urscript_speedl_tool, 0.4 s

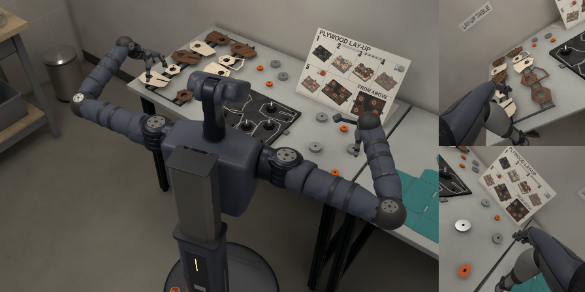R 457 1196 1151, 0 100 0, 38 0 92, 96, tips 15 -12 123, 21 106 124, 4 106 125, -13 107 122, -28 104 102. L -326 1189 1609, 11 99 -4, -56 2 -83, 96, tips 15 12 123, 23 -106 124, 6 -106 125, -10 -40 66, -22 -39 59. Base. Camera 1351, -3 72 69, 100 4 0

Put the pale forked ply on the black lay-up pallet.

speedl(in_tool([0.000, 0.000, 0.000, 0.00, 0.00, 0.00]), a=5) # right
rq_move(0) # right
set_thumb([0.000, 0.000, 0.000]) # right
set_index([0.000, 0.000, 0.000]) # right
set_middle([0.000, 0.000, 0.000]) # right
set_ring([0.000, 0.000, 0.000]) # right
set_little([0.000, 0.000, 0.000]) # right
speedl(in_tool([-0.019, -0.013, -0.002, -0.03, -0.16, 0.05]), a=5) # left
rq_move(0) # left
set_thumb([0.000, 0.000, 0.000]) # left
set_index([0.000, 0.000, 0.000]) # left
set_middle([0.000, 0.000, 0.000]) # left
set_ring([0.000, 0.000, 0.000]) # left
set_little([0.000, 0.000, 0.000]) # left
set_base([0.000, 0.000, 0.000])
